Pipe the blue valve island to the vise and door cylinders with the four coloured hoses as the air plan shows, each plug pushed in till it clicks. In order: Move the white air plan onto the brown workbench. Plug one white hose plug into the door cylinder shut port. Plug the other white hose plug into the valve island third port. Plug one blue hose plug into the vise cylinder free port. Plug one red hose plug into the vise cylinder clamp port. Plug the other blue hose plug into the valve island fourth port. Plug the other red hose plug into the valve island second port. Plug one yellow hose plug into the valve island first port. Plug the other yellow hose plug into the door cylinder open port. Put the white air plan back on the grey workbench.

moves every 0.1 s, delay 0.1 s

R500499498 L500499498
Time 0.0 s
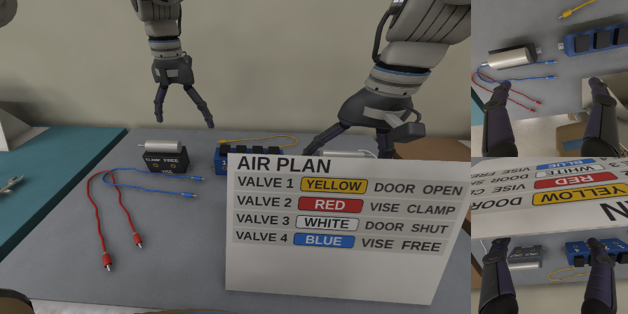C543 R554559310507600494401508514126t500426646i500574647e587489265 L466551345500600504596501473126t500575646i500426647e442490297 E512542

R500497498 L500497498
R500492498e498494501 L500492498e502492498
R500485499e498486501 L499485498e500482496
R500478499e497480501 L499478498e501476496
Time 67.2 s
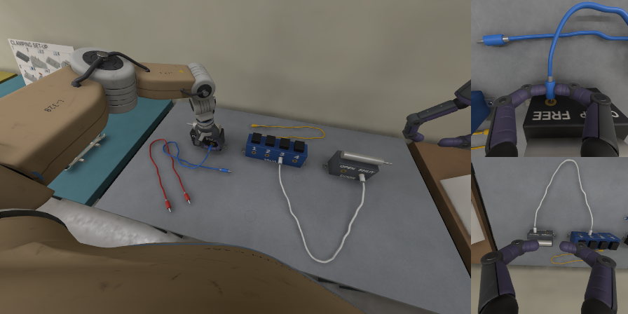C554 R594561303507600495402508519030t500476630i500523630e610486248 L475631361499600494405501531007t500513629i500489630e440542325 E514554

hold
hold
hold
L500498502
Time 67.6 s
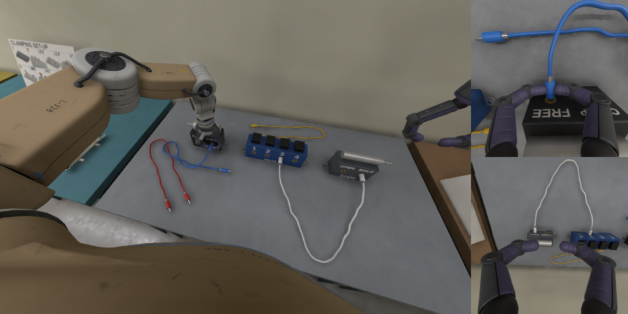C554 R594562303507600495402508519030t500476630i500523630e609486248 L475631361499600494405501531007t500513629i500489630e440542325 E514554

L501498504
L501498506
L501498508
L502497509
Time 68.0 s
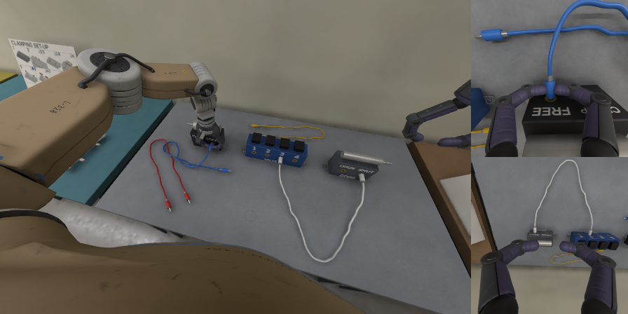C554 R594561303507600495402508519030t500476630i500523630e610486249 L476631363499600494405501531007t500513629i500489630e443543326 E514554

L503497510
L502498510
L502498511501500499500
L502498509
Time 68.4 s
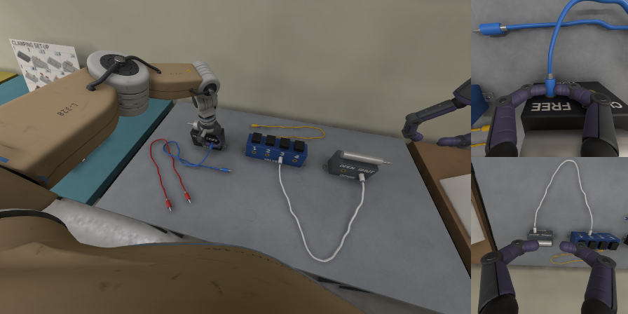C554 R594561304507600495402508519030t500476630i500523630e609486250 L477631365499600494405501531007t500513629i500489630e447543325 E514554

hold
L500499503
L499499499
L498499496
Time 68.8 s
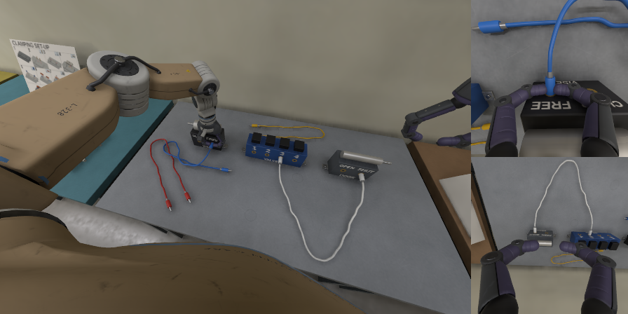C554 R594562304507600495402508519030t500476630i500523630e609486250 L476631365499600495405501531007t500513629i500489630e445543325 E514554

L498499494
L498499494
hold
hold
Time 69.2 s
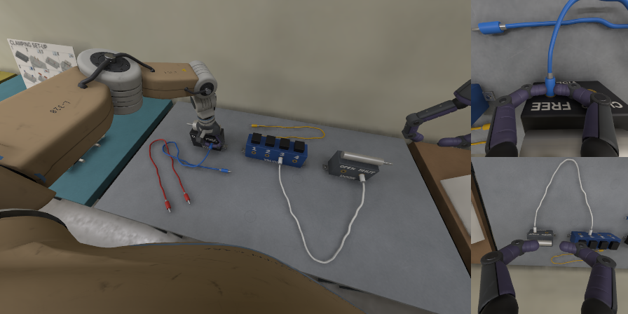C554 R594562303507600495402508519030t500476630i500523630e609486248 L476631363499600495405501531007t500513629i500489630e442542324 E514554

hold
L499499496t500488493i500520487
L499499497t500496498i500508497
Lt500501500i500499500
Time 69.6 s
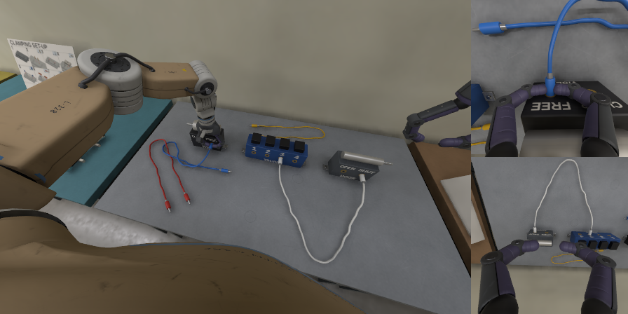C554 R594561303507600495402508519030t500476630i500523630e610486247 L476631363499600495405501531008t500514629i500489630e442542324 E514554

Lt500503500i500497500
R499499499 Lt500505500i500495500
L499498498t500511502i500488500
L499492497t500510501
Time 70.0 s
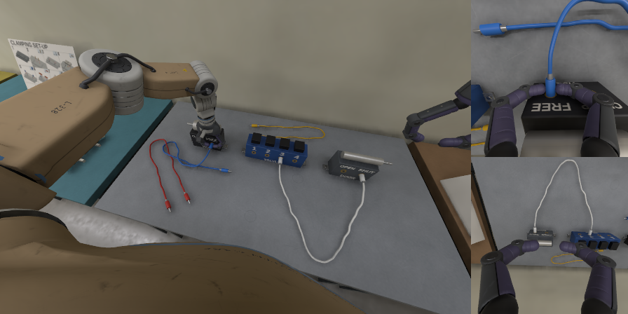C554 R594561303507600495402508519030t500476630i500523630e610486248 L476630363499600494405501531024t500522630i500481630e443543325 E514554

L498485496t500504500i500493500
L498476495
L498470493499502500500t500498500e495477502
L496468489499509499500e491471499
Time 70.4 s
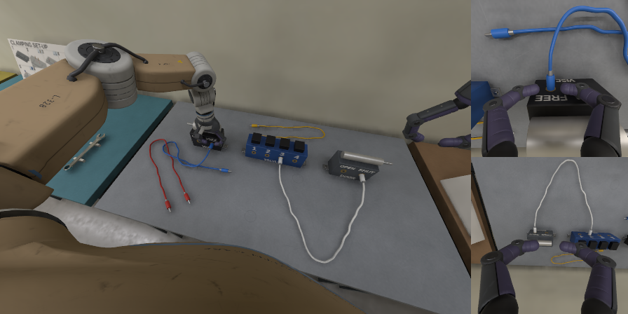C554 R594561303507600495402508519030t500476630i500523630e609486248 L476621362499600495405501532031t500524630i500477630e439535325 E514554

L494470483498518499500
L490474474497529497500
L486482464496536497500
L483487460497539496500
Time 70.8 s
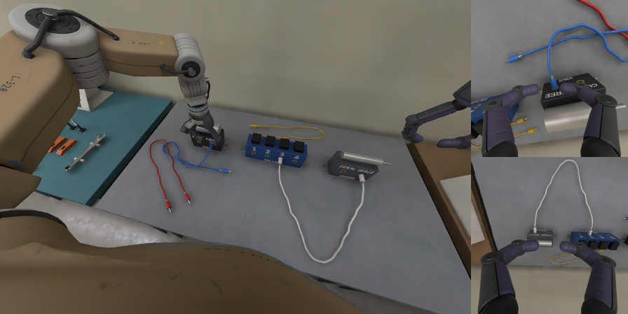C554 R594562303507600495402508519030t500476630i500523630e610486248 L473612351500600492425505566030t500524630i500477630e428526324 E514554

L482492460497539495500
L481496463497539495500
L480498466497540495500e472493492
L479500468498540494500
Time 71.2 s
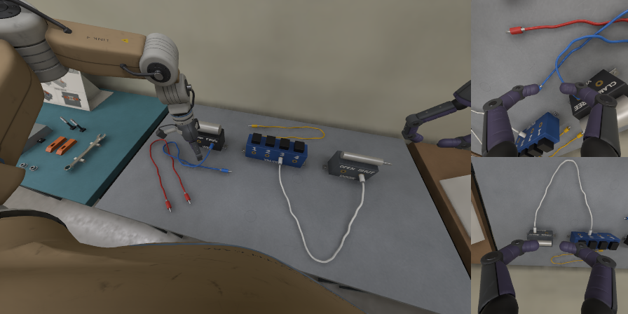C554 R594561303507600495402508519030t500476630i500523630e610486248 L465610333501599488481512597030t500524630i500477630e414523321 E514554

L478502469498539493500
L477504469498539493500
L475507469499539493500
L473511466500539492500
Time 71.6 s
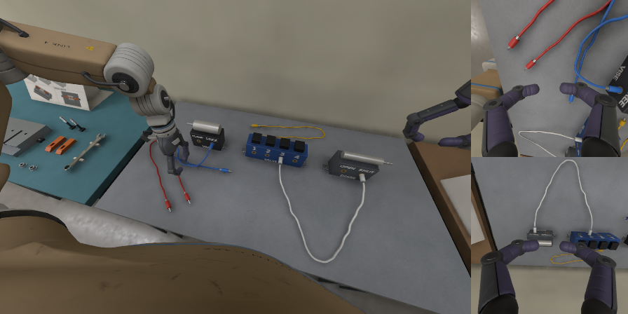C554 R594561303507600495402508519030t500476630i500523630e610486248 L455612319505599486539511591030t500524630i500477630e401524316 E514554

L471514463500538491500
L470519462500538491500
L472523463500537491500
L480522471500531492500
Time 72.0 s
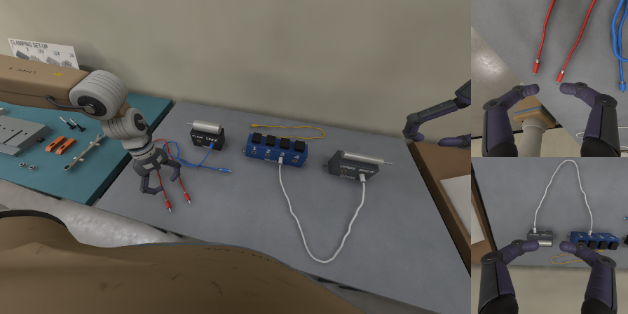C554 R594561303507600495402508519030t500476630i500523630e610486248 L442621303509598482582503557030t500524630i500477630e387531309 E514554

L490518482501522494500
L496510492501512497500
L499503497
hold
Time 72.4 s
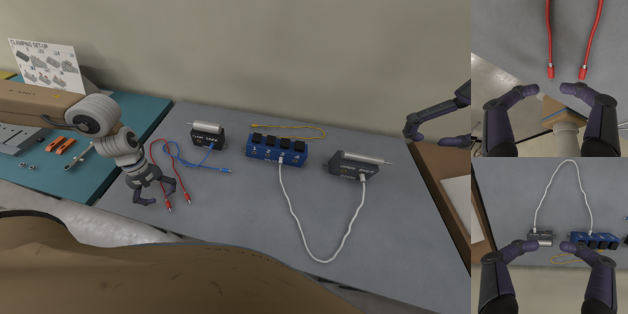C554 R594561303507600495402508519030t500476630i500523630e610486248 L440625300511598481590499544030t500524630i500477630e384535306 E514554

hold
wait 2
L501499499
L502499500
hold
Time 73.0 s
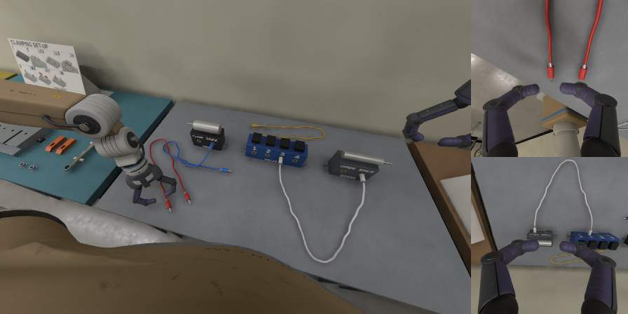C554 R594561303507600495402508519030t500476630i500523630e610486248 L440625300511598481590499544030t500524630i500477630e385535307 E514554

hold
hold
L501504498
L502510498
L502516498
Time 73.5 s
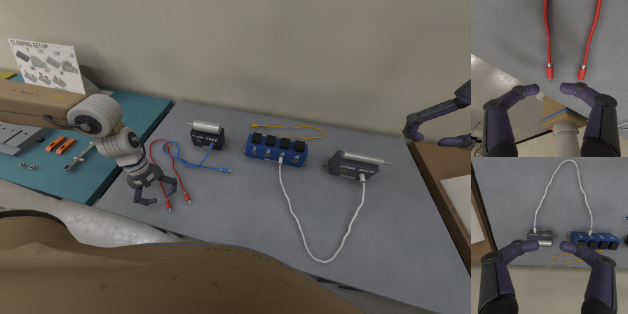C554 R594561303507600495402508519030t500476630i500523630e610486248 L441627300511598481590499544030t500524630i500477630e386536308 E514554

L503518497
L503520497500500500500e507518505
L502519497e504520502
L501515498
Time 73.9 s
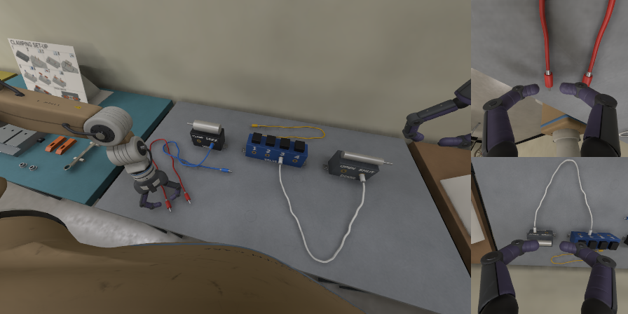C554 R594561303507600495402508519030t500476630i500523630e610486248 L441636299510598480590500544030t500524630i500477630e388543309 E514554

L500509499
L500503499
L500500499
hold
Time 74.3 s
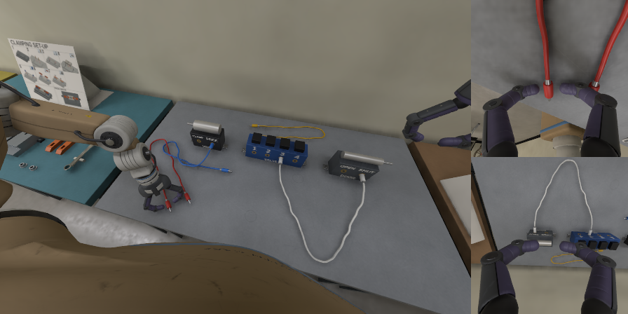C554 R594561303507600495402508519030t500476630i500523630e610486248 L442639299510598481590499544030t500524630i500477630e388545309 E514554

hold
Lt500496500i500505500
hold
Lt500496500
Lt500497500i500505500
Li500504500
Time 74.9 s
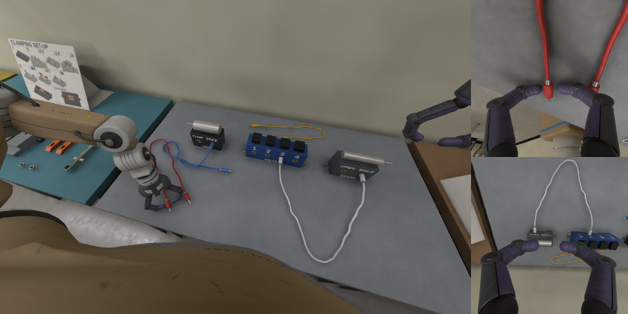C554 R594561303507600495402508519030t500476630i500523630e610486248 L442639299510598481590499544019t500519630i500483630e388545309 E514554

Lt500498500i500505500
Lt500497500i500505500
Lt500496500i500505500
L500498499t500496500i500505500
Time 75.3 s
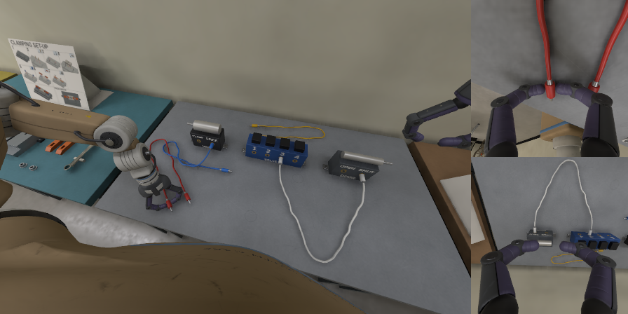C554 R594561303507600495402508519030t500476630i500523630e610486248 L441639299510598481590499544012t500516630i500487631e388545309 E514554

Lt500498499i500505498
L500498499t500492494i500515490
Lt500486489i500523482
Lt500484489i500524481
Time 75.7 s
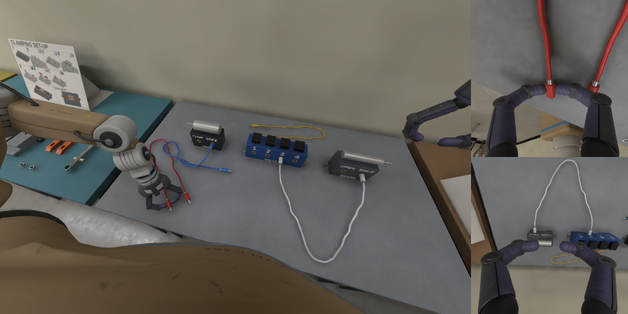C554 R594561303507600495402508519030t500476630i500523630e610486248 L441639299510598481590499544008t500514628i500489629e388544309 E514554

Lt500483490i500525483
L501497499t500484491
L501492500
L500487500t500487492i500522485
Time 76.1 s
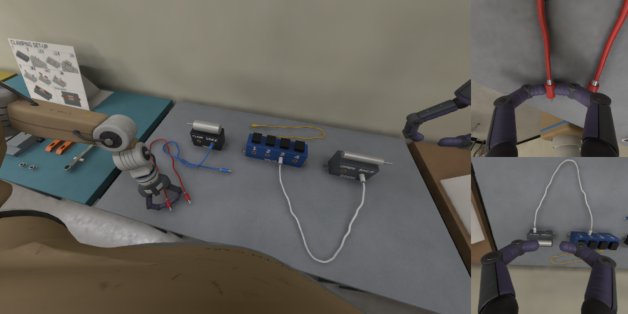C554 R594561303507600495402508519030t500476630i500523630e610486248 L442637299510598481590499544008t500514629i500489630e388544309 E514554

L500483499t500489494i500519489
L500480499i500519488
L500477499
L500481499
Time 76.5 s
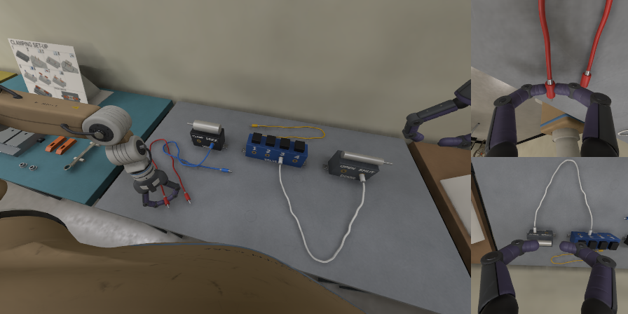C554 R594561303507600495402508519030t500476630i500523630e610486248 L441630299511598481590499544008t500514629i500489630e386540308 E514554

L500490499t500487492i500521486
Lt500486491i500522484
hold
hold
hold
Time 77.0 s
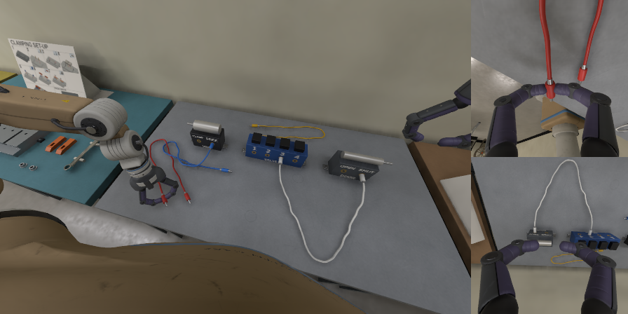C554 R594561303507600495402508519030t500476630i500523630e610486248 L441627299511598481590499544008t500514629i500489630e385539307 E514554

L501487502500495502500
L501475508501488503500
L500473521502478505500
L499478534502470507500t500484489i500525481
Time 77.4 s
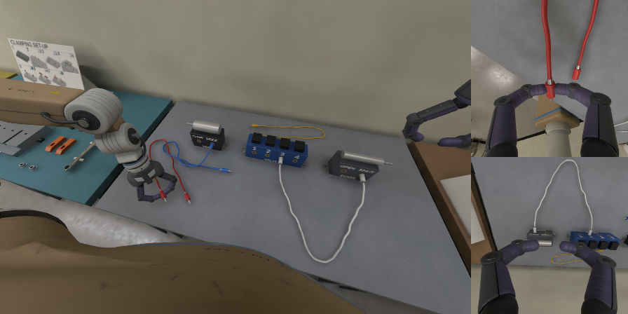C554 R594561303507600495402508519030t500476630i500523630e610486248 L442620304510598484580502560008t500514629i500489630e384535307 E514554

L499487541501466507500e509489507
L498495542502465506500t500483489i500526481e511492508
L496497541503463506500
L494497536503463505500
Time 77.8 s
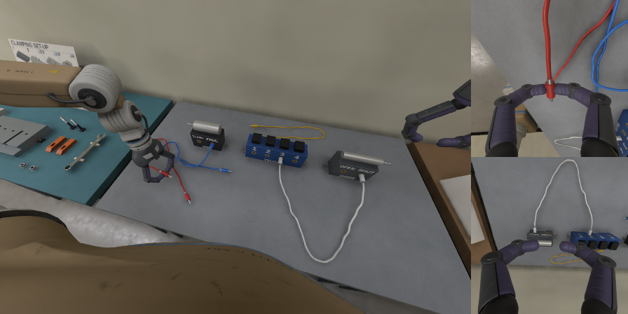C554 R594562303507600495402508519030t500476630i500523630e610486248 L441617325507599491533506594007t500514629i500489630e388532309 E514554

L494496529504464504500
L495495525504464503500
L498496522504464502500
L501498521504464501500
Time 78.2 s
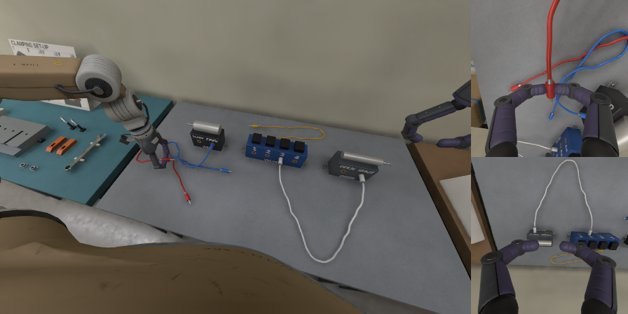C554 R594562303507600495402508519030t500476630i500523630e610486248 L440616336505600498486502599007t500514629i500489630e388532310 E514554

L506502520504464500500
L512506520504464499500
L520512521504464499500e523507516
L527517522504465498500e528508519
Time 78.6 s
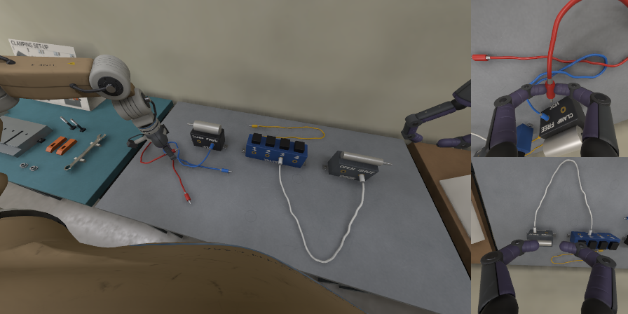C554 R594562303507600495402508519030t500476630i500523630e610486248 L444619346505600506438498578007t500513629i500489630e394534314 E514554

L531522522505465497500
L533525521505466496500
L527520515504473496500
L518513510503480496500
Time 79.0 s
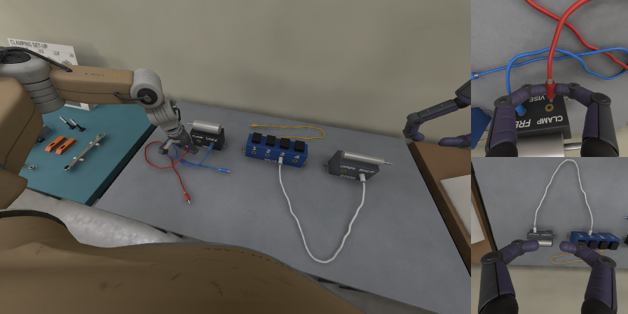C554 R594561303507600495402508519030t500476630i500523630e609486248 L456629356505599514409498541007t500513629i500489630e407541321 E514554

L509506504502489498500
L503501501502496499500t500485491i500525482
Lt500488494i500520487
Lt500492496i500515491
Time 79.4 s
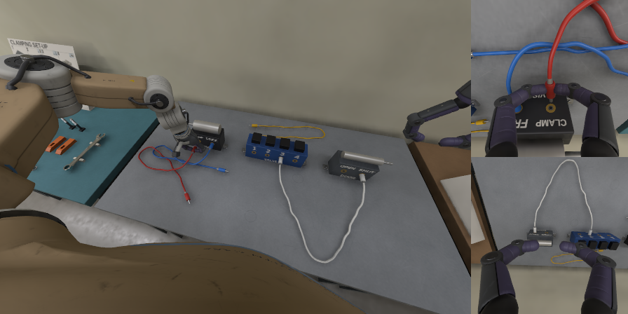C554 R594561303507600495402508519030t500476630i500523630e610486248 L458631357505598516405500532008t500514629i500489630e410543321 E514554

Lt500492496i500514492
hold
hold
L499499499
hold
